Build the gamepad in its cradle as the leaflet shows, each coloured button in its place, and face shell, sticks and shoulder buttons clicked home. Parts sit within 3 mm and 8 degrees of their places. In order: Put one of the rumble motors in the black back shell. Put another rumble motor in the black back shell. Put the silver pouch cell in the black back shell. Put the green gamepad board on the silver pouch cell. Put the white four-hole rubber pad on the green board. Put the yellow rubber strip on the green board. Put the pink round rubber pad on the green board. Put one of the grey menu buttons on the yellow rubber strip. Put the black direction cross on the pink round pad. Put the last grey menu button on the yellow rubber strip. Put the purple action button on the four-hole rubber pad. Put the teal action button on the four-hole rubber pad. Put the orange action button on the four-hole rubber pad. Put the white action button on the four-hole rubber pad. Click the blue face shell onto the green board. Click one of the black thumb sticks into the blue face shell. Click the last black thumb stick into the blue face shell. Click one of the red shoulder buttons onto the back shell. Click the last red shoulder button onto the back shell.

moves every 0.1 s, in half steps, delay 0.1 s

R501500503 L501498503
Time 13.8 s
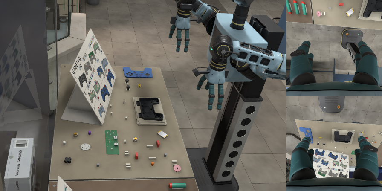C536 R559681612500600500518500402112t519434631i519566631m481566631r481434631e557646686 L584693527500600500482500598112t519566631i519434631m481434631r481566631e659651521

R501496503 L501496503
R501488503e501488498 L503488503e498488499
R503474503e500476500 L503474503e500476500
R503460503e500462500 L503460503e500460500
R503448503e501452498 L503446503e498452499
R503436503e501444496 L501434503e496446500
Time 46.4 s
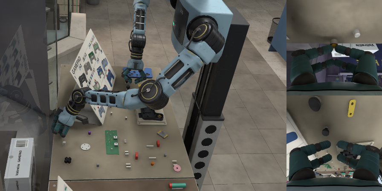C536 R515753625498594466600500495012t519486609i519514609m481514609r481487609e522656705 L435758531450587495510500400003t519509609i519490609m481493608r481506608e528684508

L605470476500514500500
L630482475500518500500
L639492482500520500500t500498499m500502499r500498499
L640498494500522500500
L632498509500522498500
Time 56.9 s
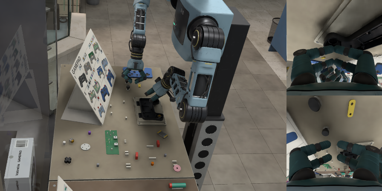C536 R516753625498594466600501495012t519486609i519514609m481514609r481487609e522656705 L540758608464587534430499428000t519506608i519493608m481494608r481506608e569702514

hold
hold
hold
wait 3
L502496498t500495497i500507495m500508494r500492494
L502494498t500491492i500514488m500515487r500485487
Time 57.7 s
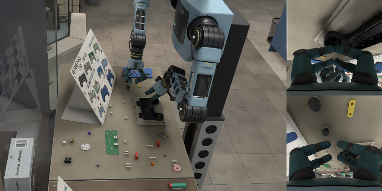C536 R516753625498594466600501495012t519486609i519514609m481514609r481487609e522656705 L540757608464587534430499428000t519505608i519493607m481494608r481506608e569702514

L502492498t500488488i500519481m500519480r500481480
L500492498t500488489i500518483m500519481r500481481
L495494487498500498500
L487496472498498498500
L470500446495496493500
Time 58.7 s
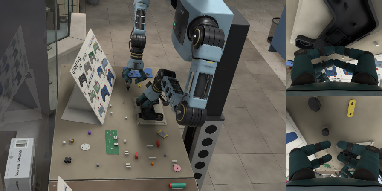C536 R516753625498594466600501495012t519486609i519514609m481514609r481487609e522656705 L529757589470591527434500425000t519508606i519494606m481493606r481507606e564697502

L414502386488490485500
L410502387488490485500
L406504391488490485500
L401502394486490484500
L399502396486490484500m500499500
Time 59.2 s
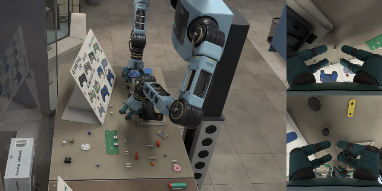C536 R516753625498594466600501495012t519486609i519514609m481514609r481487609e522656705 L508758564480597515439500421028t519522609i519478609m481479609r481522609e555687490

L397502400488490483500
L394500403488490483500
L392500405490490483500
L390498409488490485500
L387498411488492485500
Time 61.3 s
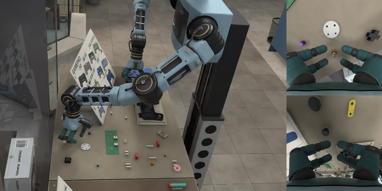C536 R516753625498594466600501495012t519486609i519514609m481514609r481487609e522656705 L456761523506600497452500412028t519522609i519478609m481478609r481522609e522677508

hold
L506506497500504500500
L509512495498506500500
L511514493498506500500
L509512495500506500500
L506516497500504500500
L504520498
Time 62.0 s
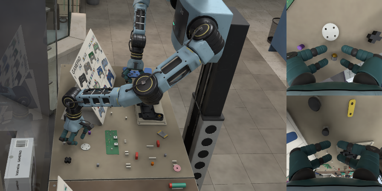C536 R516753625498594466600501495012t519486609i519514609m481514609r481487609e522656705 L457763522506600496449500414028t519522609i519478609m481478609r481522609e522678509

L504520498
L502518498
L502514500
L502510498
hold
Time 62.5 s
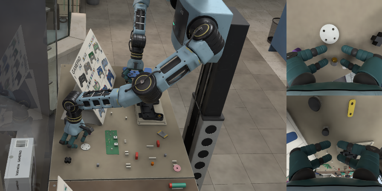C536 R515753625498594466600501495012t519486609i519514609m481514609r481487609e522656705 L457767522506600496448500414028t519522609i519478609m481478609r481522609e522679511

hold
hold
Lt500494500i500506500m500506500r500494500
Lt500496500i500503500m500503500r500497500
Lt500498499i500503499m500503499r500497499
Lt500498499i500503499m500503499r500497499
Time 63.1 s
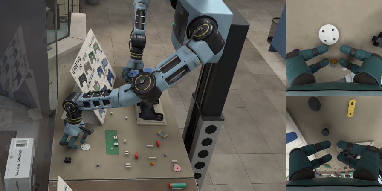C536 R516753625498594466600501495012t519486609i519514609m481514609r481487609e522656705 L457768522506600496448500414021t519518609i519481609m481481609r481519609e522679512

Lt500495500i500504500m500505500r500495500
Lt500496501i500504501m500504501
Lt500496501i500504501m500504501r500496501
Lt500496500i500504500m500499500r500501500
Lt500499499i500501499m500502499r500498499
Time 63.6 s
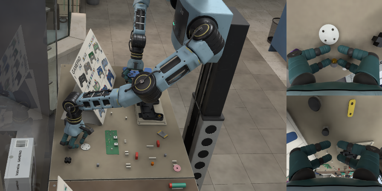C536 R516753625498594466600501495012t519486609i519514609m481514609r481487609e522656705 L457768522506600496448500414009t519512609i519487609m481484609r481516609e522679512

Li500501499m500503498r500497498
Lt500499499i500502499m500505498r500495498
hold
hold
hold
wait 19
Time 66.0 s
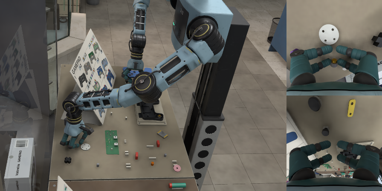C536 R516753625498594466600501495012t519486609i519514609m481514609r481487609e522656705 L457768522506600496448500414006t519511608i519489608m481485609r481515609e522679512

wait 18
L504496500
L504492500
L504488500
L502486498
L502488498
hold
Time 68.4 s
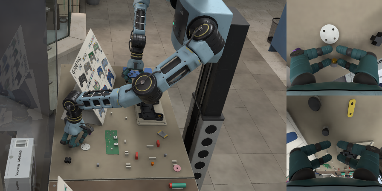C536 R516753625498594466600501495012t519486609i519514609m481514609r481487609e522656705 L457766522506600496448500414006t519511608i519489608m481485609r481515609e522679511

hold
hold
L502492500
L504486500
L506474501500498498500
L512466501498494496500
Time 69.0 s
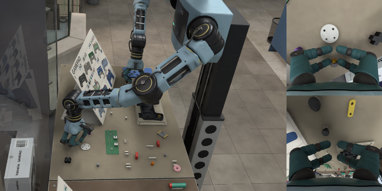C536 R515753625498594466600500495012t519486609i519514609m481514609r481487609e522656705 L457765522506600496448500414006t519511608i519489608m481485609r481515609e522678509

L522466502495488491500
L535470508493482487500
L549480512490474481500
L561486515491466475500
L569490516489462471500
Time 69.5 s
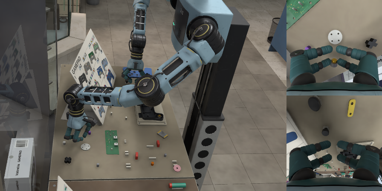C536 R516753625498594466600500495012t519486609i519514609m481514609r481487609e522656705 L462759523513599494456500410006t519511608i519489608m481485609r481515609e524678506

L570492518491460469500
L572494518491460469500
L572494520493460469500
L570494520496460467500
L570494520498460466500
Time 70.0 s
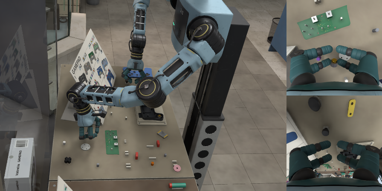C536 R516753625498594466600500495012t519486609i519514609m481514609r481487609e522656705 L476757527534594494483500402006t519511608i519489608m481485609r481515609e526680506

L568494520500460466500e506508505
L568494520502460466500e510508499
L568494520504460466500
L568494518506458466500
L566494518506458468500
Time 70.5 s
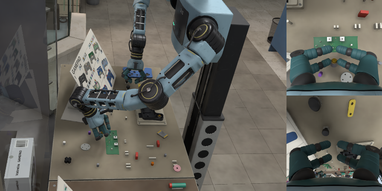C536 R515753625498594466600500495012t519486609i519514609m481514609r481487609e522656705 L491756532556583508514500401006t519511608i519489608m481485609r481515609e529683505

L566494518508458469500
L566494518510460469500
L564494517514460469500
L565494515516460470500
L563494515515460472500
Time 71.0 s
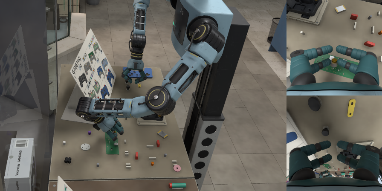C536 R516753625498594466600500495012t519486609i519514609m481514609r481487609e522656705 L503754536566570528539500408006t519511608i519489608m481485609r481515609e535686502

L563494513517460472500
L563494513519460474500
L561498513521460474500
L559502513521462476500
L553512510518466480500
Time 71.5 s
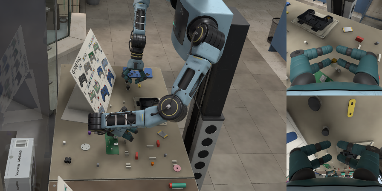C536 R516753625498594466600500495012t519486609i519514609m481514609r481487609e522656705 L517753540565550557566500425006t519511608i519489608m481485609r481515609e549691497

L543524509516472484500
L532534506511480489500
L520536504507488493500
L510530501
L504522502
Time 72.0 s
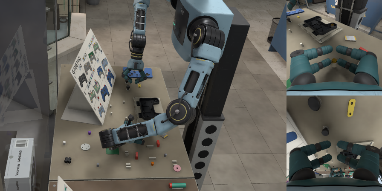C536 R516753625498594466600501495012t519486609i519514609m481514609r481487609e522656705 L524758542559537572577500436006t519511608i519489608m481485609r481515609e553693499

L502512500
hold
hold
hold
hold
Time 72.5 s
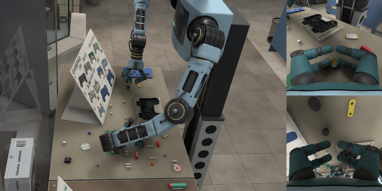C536 R516753625498594466600501495012t519486609i519514609m481514609r481487609e522656705 L524760542559537572577500437006t519511608i519489608m481485609r481515609e552693500

Lt500501500i500499500m500503498r500497498
Lt500505501i500495501m500499499r500501499
Lt500509501i500491501m500494500r500505500
Lt500510501i500490501m500493500r500507500
Lm500494500r500506500
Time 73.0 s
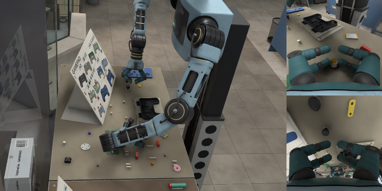C536 R516753625498594466600501495012t519486609i519514609m481514609r481487609e522656705 L524760542559537572577500437018t519517609i519484609m481482609r481517609e552693500

hold
Lm500499500
hold
L502498500
L502494500
L502488500
L502482500
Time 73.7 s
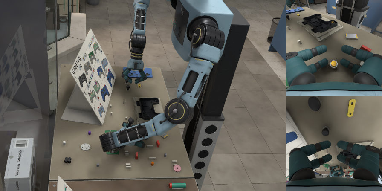C536 R516753625498594466600501495012t519486609i519514609m481514609r481487609e522656705 L524760542559537572577500437028t519522609i519478609m481478609r481522609e553693499

L502480498
L502482498
L502482500
L502480500
L502482500
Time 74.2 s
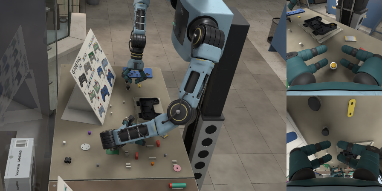C536 R516753625498594466600501495012t519486609i519514609m481514609r481487609e522656705 L524756542559538572577500437028t519522609i519478609m481478609r481522609e555693497

L500488498500500502500
L500494498495500506500
L498498498489500511500
L498500496480500516500
L497502492473502523500
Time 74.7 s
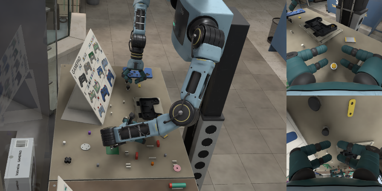C536 R516753625498594466600500495012t519486609i519514609m481514609r481487609e522656705 L524755541558541571577500437028t519522609i519478609m481478609r481522609e557692495

L495502491467502526500t500495500i500505500m500505500r500495500e524476463
L493502491464502530500
L493502491462502532500t500495500i500505500m500505500r500495500
L493500489462502534500t500499500i500501500m500501500r500499500
L493500489462504534500t500498499i500503499m500503499r500497499
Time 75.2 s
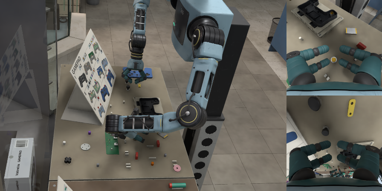C536 R516753625498594466600500495012t519486609i519514609m481514609r481487609e522656705 L522756539547569555576500435018t519517609i519483609m481483609r481518609e563686487

L493500491462504534500t500498500i500502500m500502500r500498500
L493498491462504534500t500498499i500502499m500502499r500498499
L493498491462502536500t500498499i500502499m500503499r500498499
L493498493462502536500t500500501i500500501m500500501r500499501
L493498493462502536500t500500501i500500501m500500501
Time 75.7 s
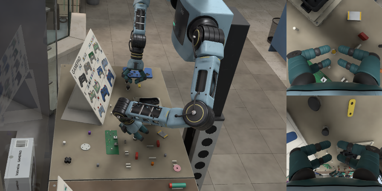C536 R516753625498594466600500495012t519486609i519514609m481514609r481487609e522656705 L520757536529590532575500434014t519515608i519485608m481485608r481515608e567682482

L495498493464504534500r500500501
L495496493464504534500
L495496493462504534500
L495496493462502536500
L495496493462502536500
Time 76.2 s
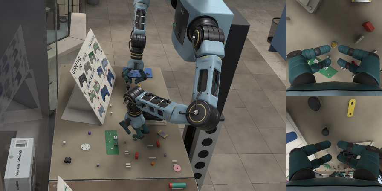C536 R516753625498594466600500495012t519486609i519514609m481514609r481487609e522656705 L518757534508599508573500432014t519515609i519485609m481485609r481515609e569681481

L496496496464502536500
L498494496466502534500
L498494498468502531500
L498496498475502525500
L498498498482502518500
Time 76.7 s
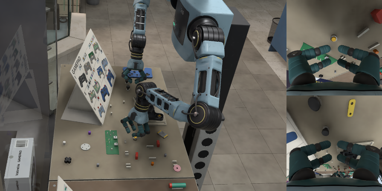C536 R516753625498594466600501495012t519486609i519514609m481514609r481487609e522656705 L516756533484597483572500431014t519515609i519485609m481485609r481515609e571684483

L500500498
L502502498
L502504500498500502500
L502506500
hold
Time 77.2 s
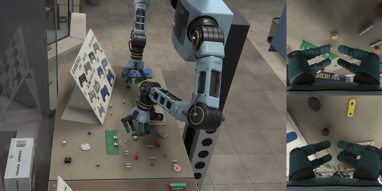C536 R516753625498594466600501495012t519486609i519514609m481514609r481487609e522656705 L515756532476594476572500430014t519515609i519485609m481485609r481515609e571686485

hold
hold
hold
L502500500
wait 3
L502506500
L504514502
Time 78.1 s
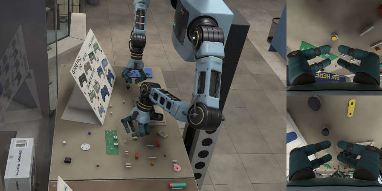C536 R516753625498594466600501495012t519486609i519514609m481514609r481487609e522656705 L515757532476594476572500430014t519515609i519485609m481485609r481515609e571686485

L504522502
L504526502
L504524500
L504520500
L504514500
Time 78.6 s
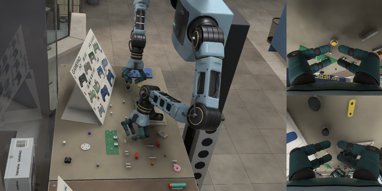C536 R516753625498594466600501495012t519486609i519514609m481514609r481487609e522656705 L516762533476594475572500430014t519515609i519485609m481485609r481515609e572687487

L502508500
L502504500
hold
hold
Lt500495500i500505500m500505500r500495500
hold
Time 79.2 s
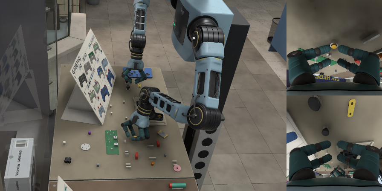C536 R516753625498594466600501495012t519486609i519514609m481514609r481487609e522656705 L516763533476594476572500430014t519515609i519485609m481485609r481515609e572688487

Lt500495500i500505500m500505500r500495500
Lt500495500i500505500m500505500r500495500
Lt500495500i500505500m500505500r500495500
Lt500499500i500501500m500505500r500495500
Lt500499498i500502498m500501499r500499499
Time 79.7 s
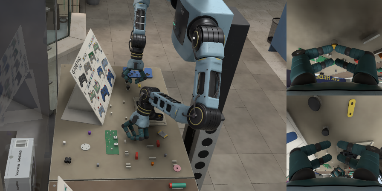C536 R516753625498594466600501495012t519486609i519514609m481514609r481487609e522656705 L516763533476594476572500430003t519509610i519490610m481492609r481508609e572687487

Lt500497497i500505496m500502497r500498497
hold
Lm500503498
Lr500498499
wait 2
R496498500 L502498500
R490498499 L502496500
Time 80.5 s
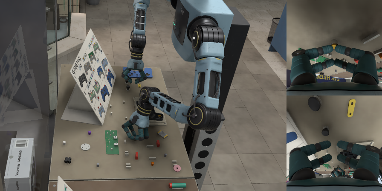C536 R516753625498594466600501495012t519486609i519514609m481514609r481487609e522656705 L516763533476594476572500430003t519509609i519490609m481494608r481507608e572688487

R476496499 L502492500
R464496498 L502486500
R458494497 L503474508500502500500
R462494498 L506464519500506500500
R472496499 L513460542500512500500
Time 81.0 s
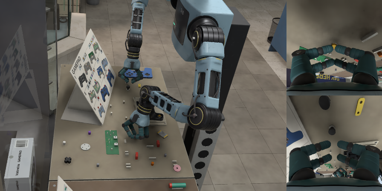C536 R509752624498594466600500495012t519486609i519514609m481514609r481487609e519654704 L516760534476594476571500430003t519509609i519490609m481494608r481507608e572687487

R484498498 L523464565500518500500
R492502499 L532476590500524500500
L538488609498530500500
R500504500 L543494622500534500500
R502504500 L544496626500536500500
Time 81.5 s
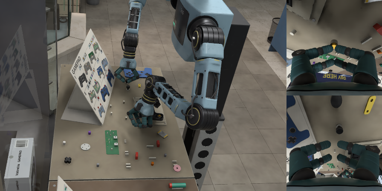C536 R506753624498594466600500495012t519486609i519514609m481514609r481487609e518654703 L521755550473594479560499420003t519509609i519490609m481494608r481507608e571694495

L544498626500536500500
L544498626500536500500
L544498624502536500500e483532581
L544498626502536500500e483528581
L546498624502536500500e484524585
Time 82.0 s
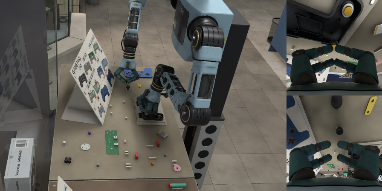C536 R506753624498594466600501495012t519486609i519514609m481514609r481487609e518655703 L530755576468594486537499407003t519509609i519490609m481494608r481507608e568701511

L546498624502536498500
L543496614502532498500
L539496599502528500500
L528496572502522500500
L519496546502516500500
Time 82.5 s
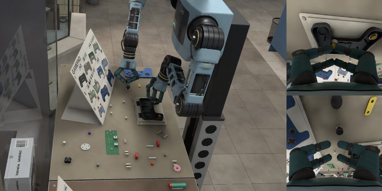C536 R506753624498594466600501495012t519486609i519514609m481514609r481487609e518655703 L538754598467594493517499401003t519509609i519490610m481494608r481507608e566704526

L511500523
L507506511
L504514502
L502518500
L502518498
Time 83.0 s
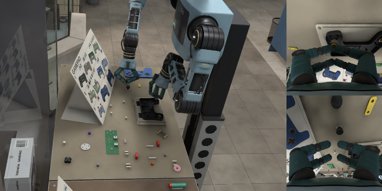C536 R506753624498594466600501495012t519486609i519514609m481514609r481487609e518655703 L540755604466594496510500401003t519509609i519490610m481494608r481507608e566705530

L502514498
hold
hold
hold
hold
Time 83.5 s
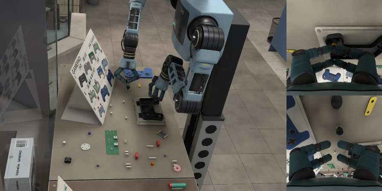C536 R506753624498594466600500495012t519486609i519514609m481514609r481487609e518655703 L540758604466594496510500401003t519509609i519490610m481494608r481507608e566705530

hold
hold
hold
hold
hold
L502500496
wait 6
L500502498
L500504498
L500506498
L500508498
L502508498
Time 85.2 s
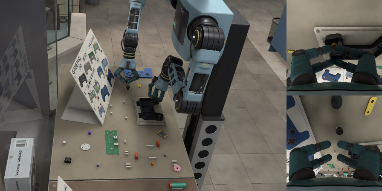C536 R506753624498594466600500495012t519486609i519514609m481514609r481487609e518655703 L540758604466594496510500401003t519509609i519490610m481494608r481507608e566705530

L502508498
hold
hold
hold
hold
hold
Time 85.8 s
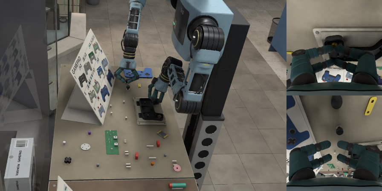C536 R506753624498594466600500495012t519486609i519514609m481514609r481487609e518655703 L539760604466594496510500401003t519509609i519490610m481494608r481507608e566705530

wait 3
L502502496t500498499m500501499
Lt500499500i500502499r500499500
Lt500501500i500499500m500499500r500501500
L502500498t500503500i500496500m500497500r500503500
Lt500506500i500494500m500495500r500505500
Lt500505500
